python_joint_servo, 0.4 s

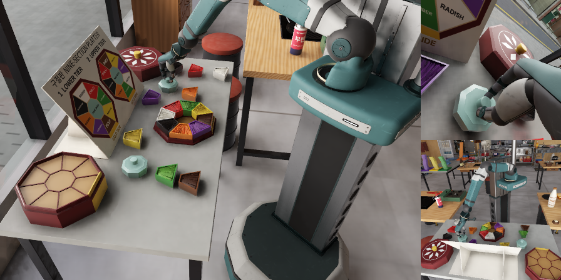R joints 84 69 76 -1 -1, 144 -672 51, -1 1 -100, 12 -99 -2, 8, tips 15 29 125, 16 60 126, 7 44 67. Torso joints 737. Base. Camera 851 331 793, -52 -54 -67, -74 67 3
arm.servo_j([1.468, 1.202, 1.319, -0.011, -0.023])
arm.gripper.move(0.008)
arm.move_thumb(0.015, 0.029, 0.125)
arm.move_index(0.016, 0.060, 0.126)
arm.move_middle(0.007, 0.044, 0.067)
torso.move(0.737)
base.move(0.000, 0.000, 0.000)

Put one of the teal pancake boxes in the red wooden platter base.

arm.servo_j([1.476, 1.200, 1.326, -0.014, 0.106])
arm.gripper.move(0.000)
arm.move_thumb(0.016, 0.041, 0.122)
arm.move_index(0.018, 0.048, 0.122)
arm.move_middle(0.007, 0.044, 0.064)
